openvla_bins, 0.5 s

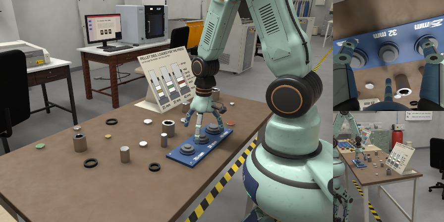R 135 76 990, 0 92 39, -98 8 -18, 142, tips 0 -82 146, 71 41 147, -71 41 147. Base. Camera 511, 0 -92 -39

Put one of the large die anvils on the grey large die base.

112 82 173 128 126 127 198 128 142 128 112 119 128 143 120 128 128 128 128
